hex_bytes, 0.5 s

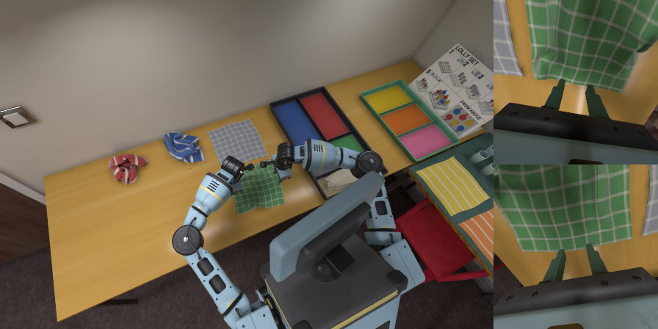R 191 1076 504, 0 100 0, -33 0 94, 40. L -18 1076 443, 0 100 0, 27 0 -96, 40. Base. Camera 1943, 4 89 46, 100 -4 0

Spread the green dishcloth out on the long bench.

8438039848057FD88DA418357CF95F7EB7FD8BBA39800800800
